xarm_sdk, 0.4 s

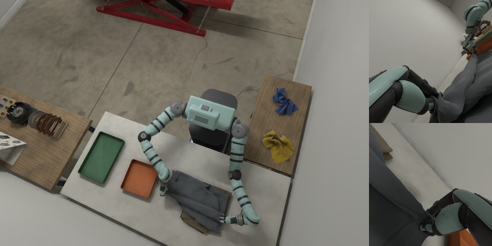R 691 -116 46, 9 0 -100, 100 0 9, 0, tips 13 32 105, 18 43 105, 3 41 105. L 698 293 89, 22 -61 -76, -46 62 -63, 0, tips 10 -33 104, 18 -41 105, 4 -39 104. Base. Camera 643 181 1580, -30 -22 -93, -37 92 -10
right.set_servo_cartesian([691.4, -115.7, 45.8, 175.0, 0.0, 89.9])
right.set_gripper_position(0)
right.move_thumb(13.0, 32.3, 105.4)
right.move_index(17.9, 43.4, 105.3)
right.move_middle(2.8, 40.7, 104.8)
left.set_servo_cartesian([698.3, 293.2, 89.3, -140.3, -8.3, -150.3])
left.set_gripper_position(0)
left.move_thumb(9.7, -33.3, 104.2)
left.move_index(18.5, -40.8, 105.1)
left.move_middle(4.1, -38.9, 104.3)
base.move(0.0, 0.0, 0.0)

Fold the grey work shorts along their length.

right.set_servo_cartesian([683.1, -115.0, 62.5, 175.0, 0.0, 89.9])
right.move_thumb(17.7, 68.8, 83.7)
right.move_index(15.9, 21.6, 92.5)
right.move_middle(4.1, 29.8, 98.3)
left.set_servo_cartesian([697.9, 294.9, 124.9, -140.2, -8.3, -150.3])
left.move_thumb(17.6, -67.5, 84.5)
left.move_index(14.1, -17.1, 91.5)
left.move_middle(4.2, -28.9, 98.1)
base.move(-0.2, 0.0, 0.0)
